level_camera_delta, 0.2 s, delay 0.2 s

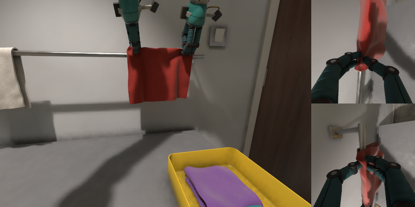R 112 -75 522, -10 83 55, 14 56 -82, 4, tips 0 -8 143, 12 12 145, -12 12 145. L -69 -74 485, 3 82 57, 18 56 -81, 7, tips 0 8 143, 12 -12 145, -12 -20 145. Base. Head -10 14. Camera 1085, 0 24 97, 100 0 0

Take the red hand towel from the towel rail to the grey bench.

R501490493500500500496t500503499i500497499m500496500 L500490493500500500493t500495498i500506499m500503500 B500500500 E500500
